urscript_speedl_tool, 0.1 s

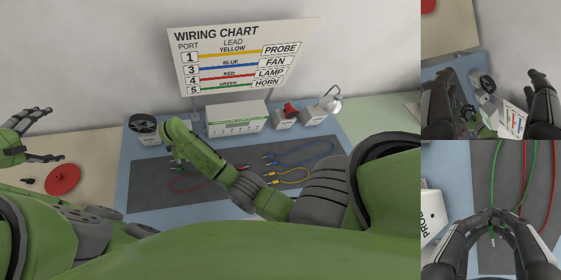R -124 718 273, 0 100 0, 19 0 -98, 0, tips 19 -2 146, 18 5 147, -18 10 146, -18 -12 147. L -487 424 232, 1 71 71, 4 -71 71, 126, tips 18 74 147, 18 -74 147, -18 -74 147, -18 74 147. Base. Head -9 63. Camera 772, 0 89 45, 100 0 0

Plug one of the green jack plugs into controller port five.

speedl(in_tool([0.073, 0.008, -0.048, 0.00, 0.00, 0.25]), a=5) # right
rq_move(255) # right
set_thumb([0.000, 0.000, 0.000]) # right
set_index([0.000, 0.000, 0.000]) # right
set_middle([0.000, 0.000, 0.000]) # right
set_ring([0.000, 0.000, 0.000]) # right
speedl(in_tool([0.000, 0.000, 0.000, 0.00, 0.00, 0.00]), a=5) # left
rq_move(0) # left
set_thumb([0.000, 0.000, 0.000]) # left
set_index([0.000, 0.000, 0.000]) # left
set_middle([0.000, 0.000, 0.000]) # left
set_ring([0.000, 0.000, 0.000]) # left
set_base([0.000, 0.000, 0.00])
set_head([0.00, 0.00])
